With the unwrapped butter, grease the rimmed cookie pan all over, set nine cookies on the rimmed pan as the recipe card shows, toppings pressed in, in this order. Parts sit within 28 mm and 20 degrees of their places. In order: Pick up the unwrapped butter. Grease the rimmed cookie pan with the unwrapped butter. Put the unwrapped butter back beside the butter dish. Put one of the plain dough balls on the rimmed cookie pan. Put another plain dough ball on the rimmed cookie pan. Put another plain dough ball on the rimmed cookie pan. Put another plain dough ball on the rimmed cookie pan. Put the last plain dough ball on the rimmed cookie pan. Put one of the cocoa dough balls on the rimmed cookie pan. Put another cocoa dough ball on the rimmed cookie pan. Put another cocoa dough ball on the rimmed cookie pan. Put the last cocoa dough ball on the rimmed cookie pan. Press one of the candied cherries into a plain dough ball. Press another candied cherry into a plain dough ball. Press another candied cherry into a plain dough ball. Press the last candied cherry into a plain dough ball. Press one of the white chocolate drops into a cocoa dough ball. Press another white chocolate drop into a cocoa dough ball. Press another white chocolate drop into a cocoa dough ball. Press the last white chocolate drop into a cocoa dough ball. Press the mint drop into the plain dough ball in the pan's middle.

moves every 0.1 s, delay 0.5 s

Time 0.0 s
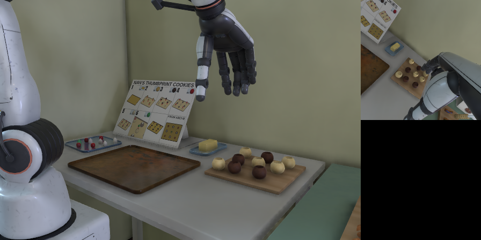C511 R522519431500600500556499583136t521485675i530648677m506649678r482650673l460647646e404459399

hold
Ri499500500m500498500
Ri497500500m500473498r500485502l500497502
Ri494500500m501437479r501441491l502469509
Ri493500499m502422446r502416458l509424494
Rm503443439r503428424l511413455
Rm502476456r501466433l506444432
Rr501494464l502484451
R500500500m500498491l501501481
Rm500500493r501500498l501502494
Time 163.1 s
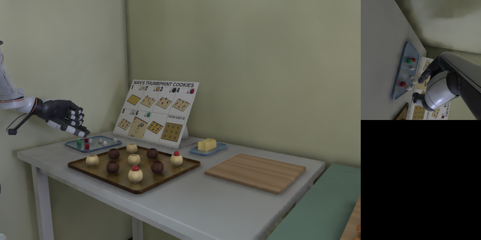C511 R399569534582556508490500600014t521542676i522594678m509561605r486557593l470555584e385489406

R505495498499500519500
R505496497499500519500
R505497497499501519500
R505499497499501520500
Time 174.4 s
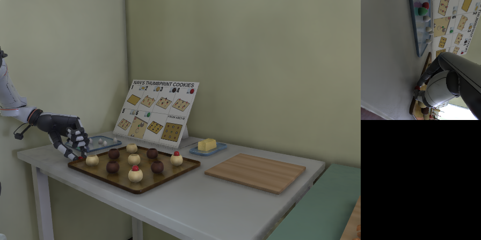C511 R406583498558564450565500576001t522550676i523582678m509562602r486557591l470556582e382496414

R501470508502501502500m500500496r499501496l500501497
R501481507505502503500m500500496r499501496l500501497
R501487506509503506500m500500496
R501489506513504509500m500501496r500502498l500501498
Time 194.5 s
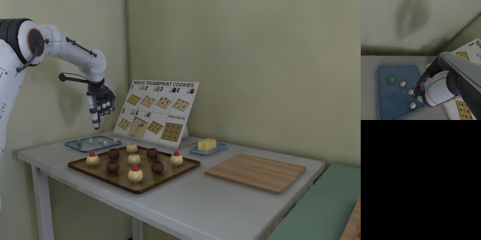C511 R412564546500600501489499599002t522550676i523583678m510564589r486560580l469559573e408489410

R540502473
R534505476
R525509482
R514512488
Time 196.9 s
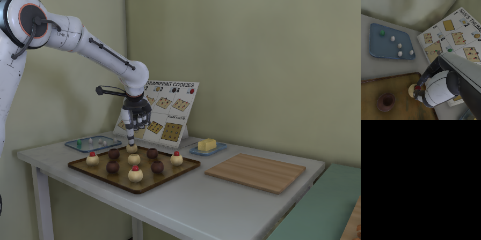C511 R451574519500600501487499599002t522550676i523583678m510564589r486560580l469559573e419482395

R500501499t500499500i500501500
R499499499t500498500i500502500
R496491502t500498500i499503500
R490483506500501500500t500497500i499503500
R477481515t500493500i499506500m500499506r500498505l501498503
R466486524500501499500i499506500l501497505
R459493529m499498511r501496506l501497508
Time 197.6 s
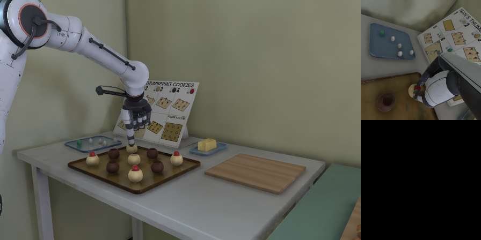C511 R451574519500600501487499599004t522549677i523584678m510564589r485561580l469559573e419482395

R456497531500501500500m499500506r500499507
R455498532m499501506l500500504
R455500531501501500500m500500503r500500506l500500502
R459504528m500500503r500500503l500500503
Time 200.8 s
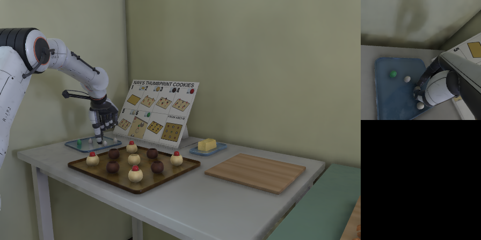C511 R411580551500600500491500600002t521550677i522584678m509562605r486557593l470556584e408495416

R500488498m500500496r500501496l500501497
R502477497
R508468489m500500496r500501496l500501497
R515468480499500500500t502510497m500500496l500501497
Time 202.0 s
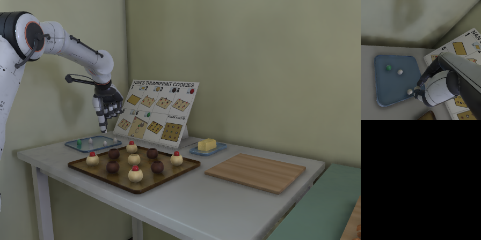C511 R420566539500600498492502600000t522552676i522582677m510562590r486559580l469559573e410487406

R532498459495501500500
R532500458495501500500
R532500458495501500500
R533500458495501500500
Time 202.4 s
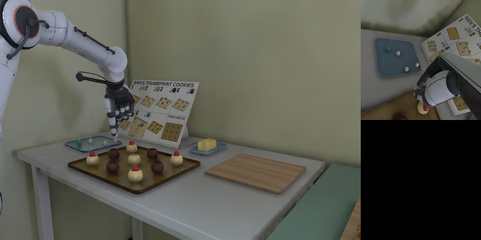C511 R435566522500600493494507600000t522552676i523582677m510563589r486560580l469559573e413482395

R534500460495501500500
R535500461495501499500
R533500461495501499500
R533501460495501500500
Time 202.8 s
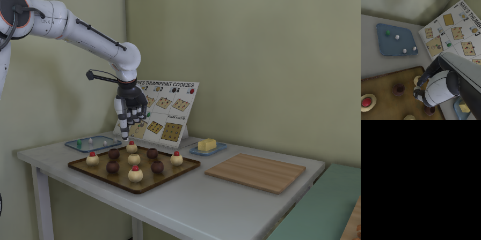C511 R449565504500599487496513599000t522552676i523582677m510563589r486560580l469559573e415478386

R530503464495501500500
R526505468496501499500
R518509477497501499500
R511511486497501500500
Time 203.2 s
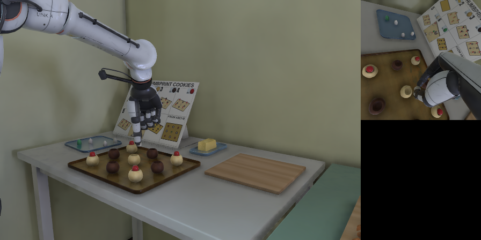C511 R464565486500598482497518598000t522552676i523582677m510563589r486560580l469559573e416476379

R505508494
R501503498
hold
hold
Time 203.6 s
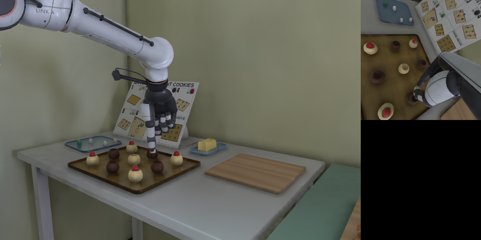C511 R477567471500597477499523597000t522552676i523582677m510563589r486560580l469559573e417476375

hold
hold
R499502499
R498505499
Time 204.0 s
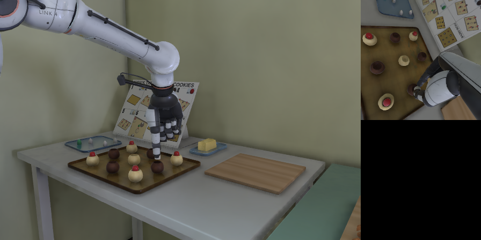C511 R480570467499597475500525597000t522552676i523582677m510563589r486560580l469559573e418476376

R499505499
R500503499
R500501501
R499500503501499499500
R499500500507499499500
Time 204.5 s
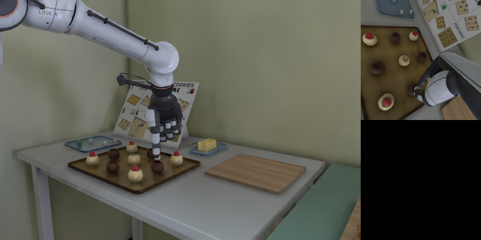C511 R480570467499597475500525597000t522552676i523582677m510563589r486560580l469559573e418476376

R500500494514500500500
R501500490518500500500
R501502490517500500500
R500504493511501500500
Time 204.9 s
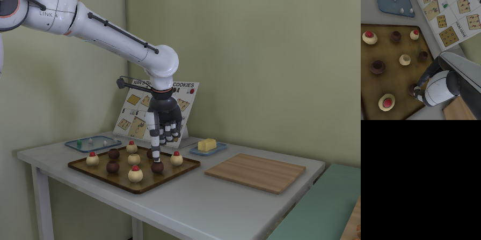C511 R480572468499597475500525597000t522552676i523582677m510563589r486560580l469559573e418476376

R500504497
R500503499
hold
hold
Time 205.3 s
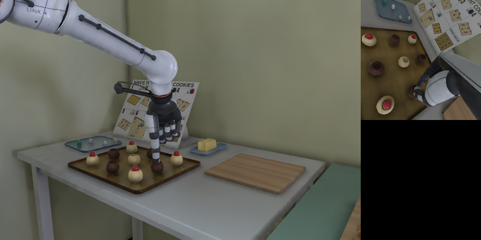C511 R479573467500600491499509600000t522552676i523582677m510563589r486560580l469559573e414474370

hold
R499500499t501508498i501493498m500501500r500501499
R499498498t500503499i500497499m500501500
Rt500499500i500501500m500499500r500499500
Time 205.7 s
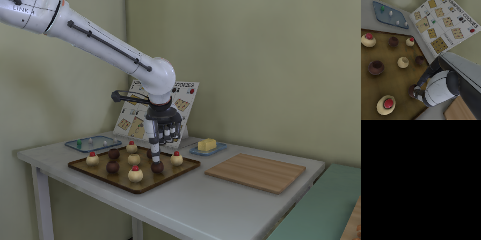C511 R480574466500600501500499600000t522552676i523582677m510563589r486560580l469559573e412474367

R499496500t500499500i500501500m500499500r500499500
R497489503t500498500i500502500
R493481509500502500500t500498500i499502500
R483481521500504500500t500492500i499508500m500501504r500499505l501498504
R473486532500505500500t500492500m499499506l500498504
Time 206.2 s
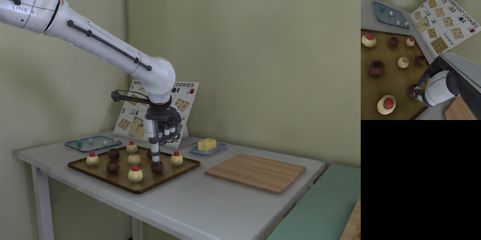C511 R479573466500600501500499600001t522551676i522583678m510564589r486561579l469559572e412474367

R467493538500505499500t500493500m499499511r500496506l501497505
R464497541501505499500m499499509r500499508l501499506
R464499541501505500500i500501500m500501506l501500505
R464499542501506500500m500500503r500501505l500500504
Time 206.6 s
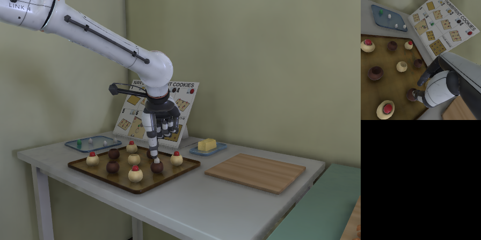C511 R477568469500600501502499600004t521549676i522585678m510563589r486560580l469559573e411474366

R465499542501506500500m500500503r500500503l500500503
R464500542501506500500m500500503
R465500541502506500500m500500503r500500502l501500502
R465500541502506500500
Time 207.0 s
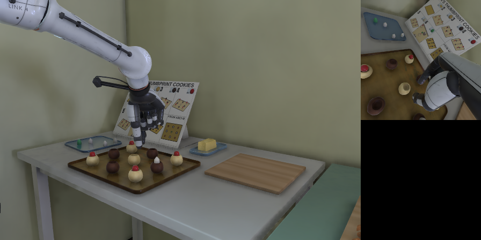C511 R463566486500600500510500600015t521541676i522592678m509562600r486557589l470556580e409474368

R464499543501506500500
R463499543501506500500
R463500541502505500500
R465502538502505500500
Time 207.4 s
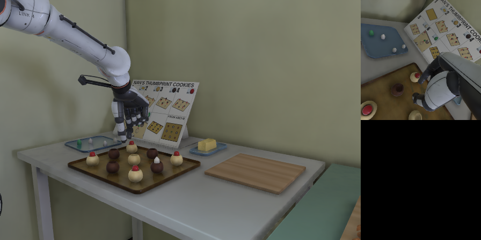C511 R447566504500600499519501598015t521541676i522593678m509562604r486557593l469556584e410475376

R470506534501506500500
R475511530501505500500
R483515519501503500500
R492515508
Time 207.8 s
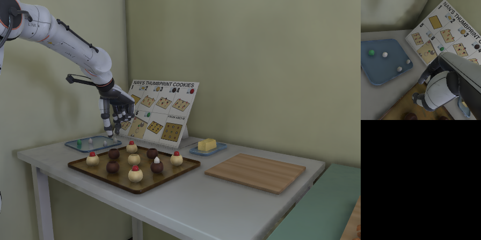C511 R431566523500600499528501596015t521541676i522593678m509562605r486557594l470556584e409478389

R498509501
hold
hold
hold
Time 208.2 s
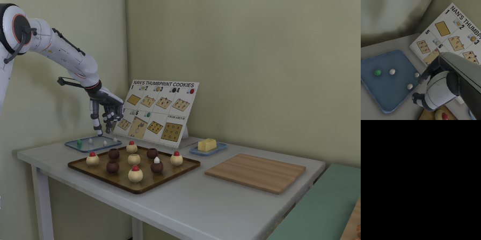C511 R419570538500600499536500593015t521541676i522593678m509562605r486557594l470556585e405485402

R502506503
R504513507
R504517507
R502513503t500501500i499499500
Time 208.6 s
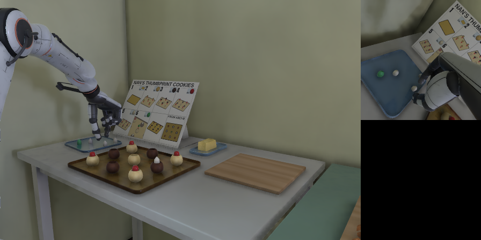C511 R417573539500600500536500593015t521541676i522593678m509562605r486557594l470556585e405486405

R501508500t500504500i500497500
R500504499
Ri500496500
Rt500503500i500496500
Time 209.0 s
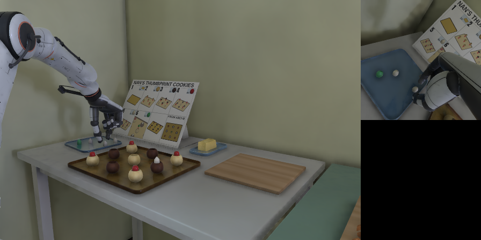C511 R418577541500600500536500593015t521541676i522593678m509562605r486557594l470556585e405488407

hold
Rt500503500i500496500
Rt499503500i500496500
Ri500496500
